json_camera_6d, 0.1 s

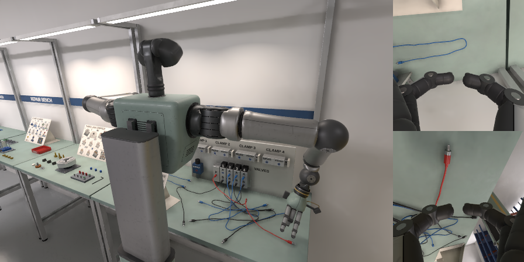R 392 405 940, -35 92 19, -34 7 -94, 11, tips 0 -16 129, 23 99 133, 0 13 131, -23 103 129. L -371 73 1514, 11 93 35, -66 -20 73, 11, tips 0 15 129, 23 -101 130, 0 -14 131, -23 -101 130. Base. Camera 793, -5 -95 -31
{"right": {"position": [0.392, 0.405, 0.940], "rotation": [0.873, 0.395, -0.285, -0.336, 0.065, -0.940], "gripper": 0.011, "thumb": [0.000, -0.016, 0.129], "index": [0.023, 0.099, 0.133], "middle": [0.000, 0.013, 0.131], "ring": [-0.023, 0.103, 0.129]}, "left": {"position": [-0.371, 0.073, 1.514], "rotation": [-0.745, 0.305, -0.593, -0.658, -0.196, 0.727], "gripper": 0.011, "thumb": [0.000, 0.015, 0.129], "index": [0.023, -0.101, 0.130], "middle": [0.000, -0.014, 0.131], "ring": [-0.023, -0.101, 0.130]}, "base": [0.000, 0.000, 0.000]}

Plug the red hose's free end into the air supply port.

{"right": {"position": [0.392, 0.406, 0.941], "rotation": [0.799, 0.446, -0.403, -0.472, 0.053, -0.880], "gripper": 0.011, "thumb": [0.000, -0.016, 0.130], "index": [0.023, 0.103, 0.129], "middle": [0.000, 0.014, 0.131], "ring": [-0.023, 0.102, 0.129]}, "left": {"position": [-0.371, 0.073, 1.514], "rotation": [-0.745, 0.306, -0.593, -0.658, -0.196, 0.727], "gripper": 0.011, "thumb": [0.000, 0.016, 0.129], "index": [0.023, -0.103, 0.129], "middle": [0.000, -0.014, 0.131], "ring": [-0.023, -0.103, 0.129]}, "base": [0.000, 0.000, 0.000]}
